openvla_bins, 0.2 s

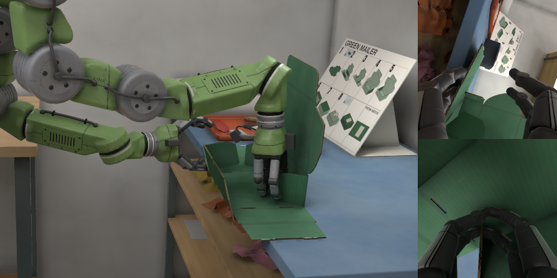R 136 116 1516, 4 96 26, 35 -26 90, 0, tips 18 -1 144, 18 8 145, -18 -5 140, -18 -17 142. L -9 8 1746, 83 -3 55, -4 -100 2, 70, tips 19 43 147, 18 -43 146, -18 -57 145, -18 43 146. Base. Camera 531, 5 -96 -27

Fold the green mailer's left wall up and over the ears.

128 128 128 128 128 128 0 128 128 128 128 128 128 128 128 128 128 128 128 129 110 128 129 138 122 141 128 128 128 128 128 128 128 131 128 128 128 128 128 128 128
